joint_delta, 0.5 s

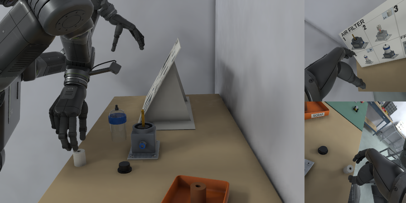R joints 142 29 -120 133 -52 97 20, 283 -198 64, 0 0 -100, -41 -91 0, 50, tips 15 15 124, 24 79 125, 7 79 125, -10 40 66, -21 39 59. L joints 93 50 -31 102 66 -115 33, 504 320 238, 0 0 -100, -100 0 0, 96, tips 15 12 123, 21 -106 124, 4 -106 125, -13 -107 122, -28 -104 102. Torso joints 180. Base. Camera 309 -964 357, 21 94 -26, 97 -23 -4

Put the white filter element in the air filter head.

R481502487506475487505501t500501500i500499500m500500500r500500500l500500500 B500500500
